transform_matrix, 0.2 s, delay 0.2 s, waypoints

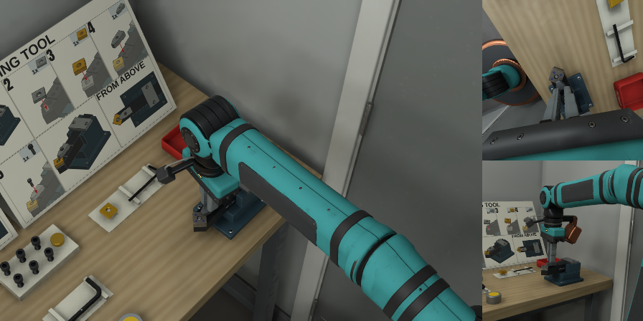R 463 -139 97, 0 0 -100, 93 -37 0, 9. Camera 47 561 1351, 27 -52 -81, -86 -51 5
matrix: 0.373 0.928 -0.001 0.463 0.928 -0.373 -0.003 -0.139 -0.003 0.000 -1.000 0.097; gripper: 0.009

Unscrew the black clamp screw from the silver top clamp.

matrix: -0.578 0.816 -0.003 0.463 0.816 0.578 0.005 -0.139 0.006 0.000 -1.000 0.096; gripper: 0.000
